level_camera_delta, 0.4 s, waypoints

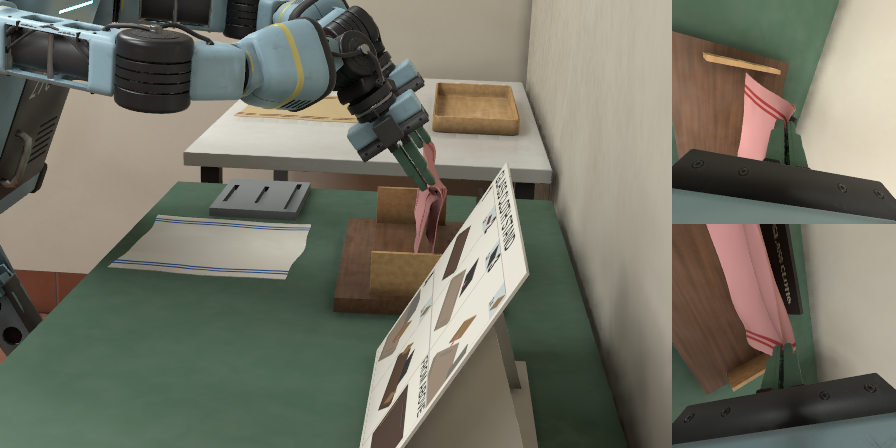R 140 400 1580, 58 81 -4, 81 -58 -5, 2. L 152 389 1814, 59 80 -4, 80 -59 -6, 3. Base. Camera 579, 1 29 96, 100 -3 0

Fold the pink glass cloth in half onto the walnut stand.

R534540494499499489502 L533540492499500489503 B500500500
